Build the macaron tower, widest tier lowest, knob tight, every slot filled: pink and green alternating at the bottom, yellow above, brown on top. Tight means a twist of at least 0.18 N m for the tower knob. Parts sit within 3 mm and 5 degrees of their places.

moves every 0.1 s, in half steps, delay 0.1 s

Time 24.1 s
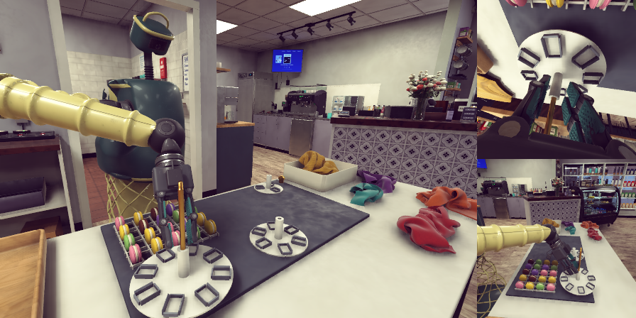C514 R472566354524581446592500540033e342491379

R485514549531486517500
R485520547533486518500e498506499
R484522549533488518500
R483520548533488518500
R487518547532486519500
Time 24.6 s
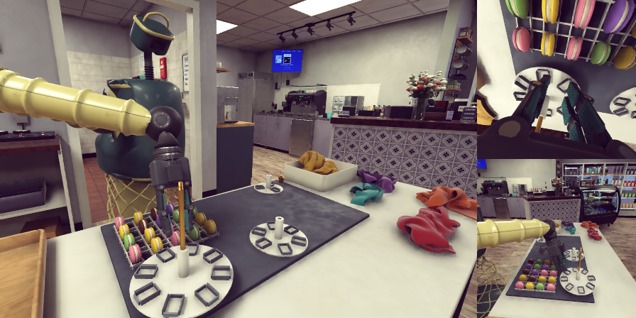C514 R467569368516595472587500550033e340491379

R487518549530486519500
R488518542527488518500
R489514532522490515500
R493510520513494511500
R498504509505498505500
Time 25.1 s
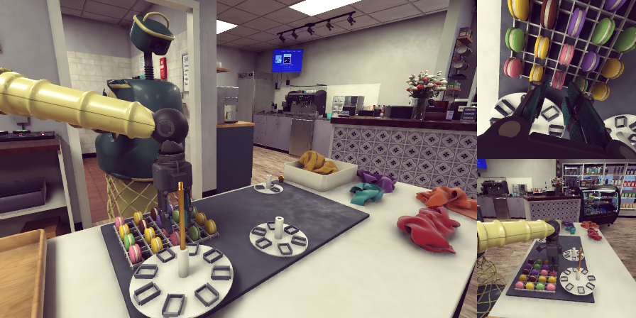C514 R464573379502600497580500560033e345492378

hold
hold
hold
hold
R500522502
R500544502
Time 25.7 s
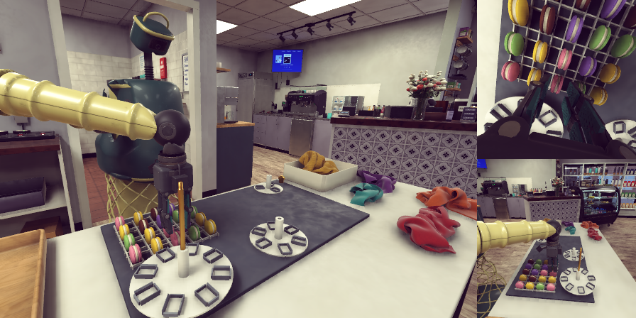C514 R463574380500600500580500560033e346492378

R500548500
R502536500
R500520502
hold
hold
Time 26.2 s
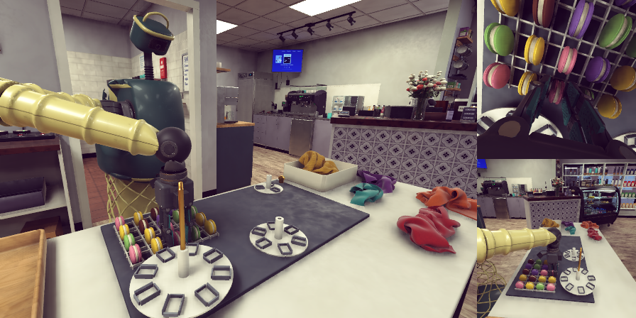C514 R464584380500600500580500560033e347495377

R500498500
R500498500500500500467
hold
hold
hold
R500496502
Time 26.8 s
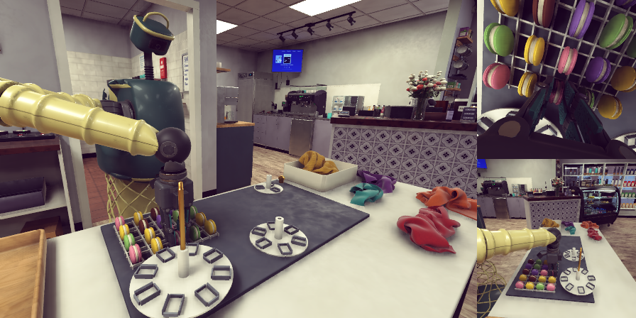C514 R463584380500600500580500560021e347495377

R500476502
R501454496e492492502
R499438471500494500500
R499434440500488500500
R500444418500486502500
